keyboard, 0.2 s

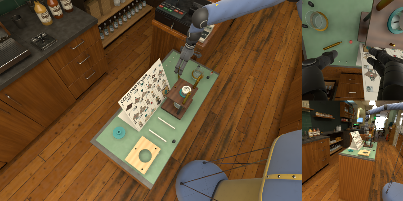R 276 823 709, 0 100 -3, -53 -3 -85, 89, tips 0 -55 177, 15 56 178, -15 56 178. Base. Camera 1910, 7 88 47, 100 -8 0

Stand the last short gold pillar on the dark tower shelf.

> d5 f10 w13 e8 x11 thumb 0 4 0 index 0 -3 0 middle 0 -4 0
